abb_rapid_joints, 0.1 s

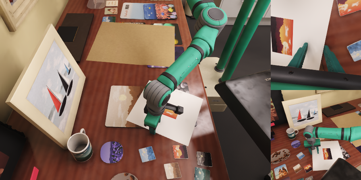R joints 67 -73 -88 63 -78 -88 72, 139 672 17, -6 -12 -99, 40 91 -14, 51. Camera 216 1123 799, 2 -65 -76, -100 -2 0
MoveAbsJ [66.7,-72.9,-87.8,63.4,-77.8,-88.1,72.4], vmax, fine, tool0;
g_MoveTo 51.0;

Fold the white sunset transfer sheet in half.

MoveAbsJ [69.6,-73.6,-87.8,58.5,-79.7,-91.3,74.4], vmax, fine, tool0;
